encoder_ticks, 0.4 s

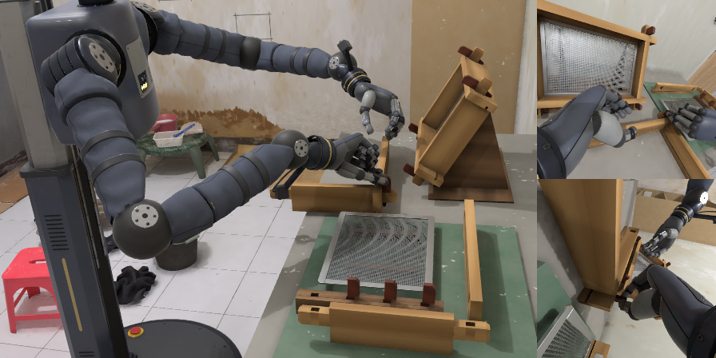R joints 30 45 -42 110 35 -33 -48, 614 -166 899, 86 -11 -50, 16 99 5, 0, tips 15 39 124, 16 56 125, 7 45 63, -10 43 56, -22 42 51. L joints 63 34 -70 82 -85 32 -145, 631 11 939, -17 -80 -57, -98 21 0, 24, tips 15 -28 124, 21 -67 125, 4 -67 125, -13 -67 122, -28 -69 109. Torso joints 663. Camera 472 -1287 1413, -7 91 -41, 100 4 -8
2395,2565,1569,3297,2443,1669,1501,0,15,39,124,16,56,125,7,45,63,-10,43,56,-22,42,51,2765,2439,1257,2979,1085,2415,404,24,15,-28,124,21,-67,125,4,-67,125,-13,-67,122,-28,-69,109,663

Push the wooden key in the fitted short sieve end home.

2391,2562,1569,3294,2438,1672,1502,0,20,58,117,19,39,117,7,45,63,-11,43,56,-22,42,51,2765,2439,1257,2979,1086,2416,404,24,15,-27,124,21,-67,125,4,-66,125,-13,-67,122,-28,-69,109,663
